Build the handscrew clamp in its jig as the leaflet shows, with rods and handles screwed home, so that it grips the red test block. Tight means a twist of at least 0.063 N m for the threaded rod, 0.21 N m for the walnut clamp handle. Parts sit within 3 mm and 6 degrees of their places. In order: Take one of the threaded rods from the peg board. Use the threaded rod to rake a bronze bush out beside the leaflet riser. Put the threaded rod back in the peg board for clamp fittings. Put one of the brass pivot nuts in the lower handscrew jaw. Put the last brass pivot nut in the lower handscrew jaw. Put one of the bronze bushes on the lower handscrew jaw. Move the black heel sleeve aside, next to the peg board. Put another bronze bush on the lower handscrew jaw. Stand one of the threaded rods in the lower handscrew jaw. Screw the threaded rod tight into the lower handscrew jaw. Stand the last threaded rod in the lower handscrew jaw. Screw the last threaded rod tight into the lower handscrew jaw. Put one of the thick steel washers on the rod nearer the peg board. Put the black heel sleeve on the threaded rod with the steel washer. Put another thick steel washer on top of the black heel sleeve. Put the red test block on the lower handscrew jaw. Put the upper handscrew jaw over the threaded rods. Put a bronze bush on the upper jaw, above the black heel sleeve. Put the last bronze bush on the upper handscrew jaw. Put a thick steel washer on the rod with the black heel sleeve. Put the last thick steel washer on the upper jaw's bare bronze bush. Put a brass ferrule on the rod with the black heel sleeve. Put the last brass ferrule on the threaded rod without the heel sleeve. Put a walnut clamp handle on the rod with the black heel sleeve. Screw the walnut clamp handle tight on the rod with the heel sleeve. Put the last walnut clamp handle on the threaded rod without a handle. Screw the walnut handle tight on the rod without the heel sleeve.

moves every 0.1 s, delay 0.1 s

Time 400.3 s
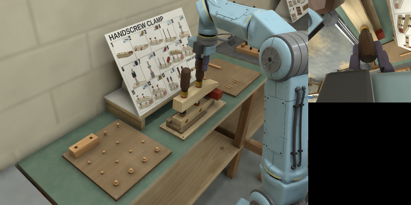C535 R547616465500600500468500595029e577567388

R494500499499548500500
R494500500499548500500
R494500501499549500500
R494500502499548500500
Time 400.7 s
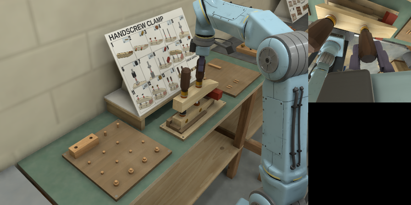C535 R544616464500600501532499595029e575567388

R495500503499549500500
R496500504499549500500
R496500504499549500500
R497500505499550500500
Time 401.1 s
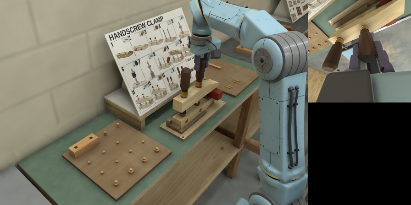C535 R542616466500600501591500541029e572568390

R498500506499551500500
R500500506499550500500
R501500505499550500500
R502500505499552500500
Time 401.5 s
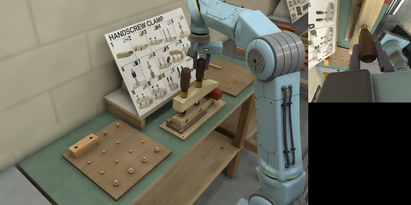C535 R542616469500600501594500465029e570569391

R503500505499552500500
R504500504499553500500
R505500503499554500500
R506500502499553500500
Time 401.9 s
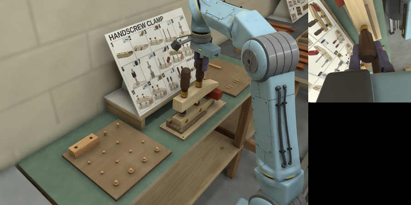C535 R543616471501600500550500413029e568569392

R506500501499552501500
R506500500500552501500
R506500499499550500500e502499498
R506500498499551500500e502499497
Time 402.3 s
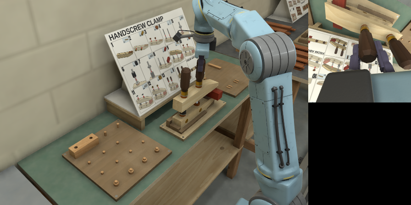C535 R546616471501600500473501404029e566570392

R506500496500550501500
R505500496500550500500
R503500495499550500500
R502500496499536500500
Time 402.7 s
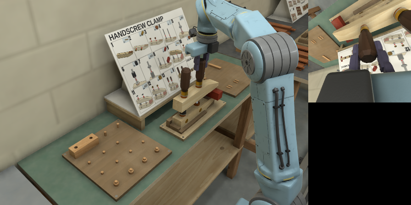C535 R548616470501600500409501458029e566569389

R501500498500515501500
hold
hold
R500500501499500500514
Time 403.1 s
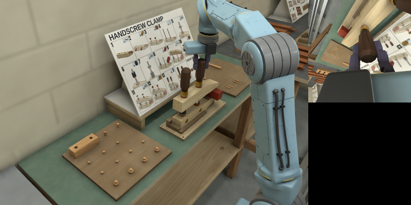C535 R549616469501600501402501479029e567569388

R500500501499500500505
R500500500500500501512
R502500500
R505500501
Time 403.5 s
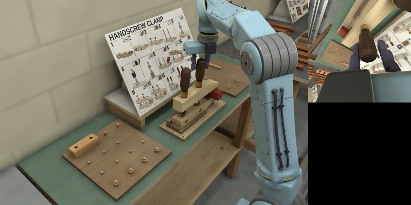C535 R549616469500600500402500480035e566569389

R503500503500485500500
R499500505500465500500
R495500507500453500500
R494500507500450500500
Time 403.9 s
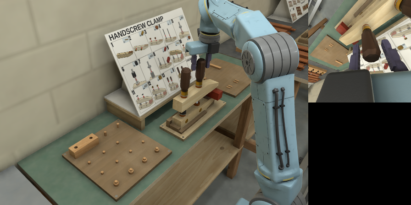C535 R549616470500600500410500456043e567569390

R493500505500450500500
R491500504500449500500
R491500502500448500500
R491500501500448500500
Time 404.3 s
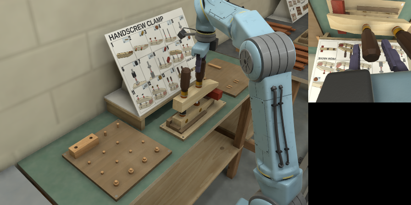C535 R546616473500600500477500403043e567570394

R491500499500448501500
R491500496500447500500
R492500494500446500500
R493500493500446500500
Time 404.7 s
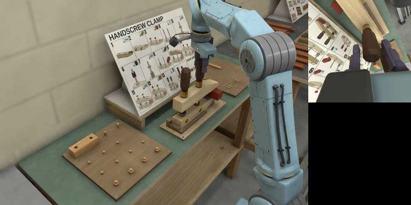C535 R542616472500600500553500415043e568570394

R495500493500447500500
R497500491500448500500
R498500491500448500500
R500500491500448501500
